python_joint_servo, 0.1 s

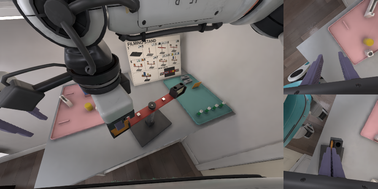R joints 116 3 -87 107 -64 87 -18, 276 57 1084, 0 0 -100, 85 53 0, 2. L joints 98 84 -74 131 -73 107 -51, 300 340 1057, 0 0 -100, 98 -19 0, 45. Torso joints 386. Base. Head -3 48. Camera 149 -4 1353, 67 -3 -74, -5 -100 0
right.servo_j([2.028, 0.057, -1.510, 1.862, -1.111, 1.521, -0.318])
right.gripper.move(0.002)
left.servo_j([1.702, 1.460, -1.292, 2.290, -1.281, 1.865, -0.883])
left.gripper.move(0.045)
torso.move(0.386)
base.move(0.000, 0.000, 0.000)
head.move(-0.051, 0.838)

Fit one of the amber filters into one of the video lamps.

right.gripper.move(0.018)
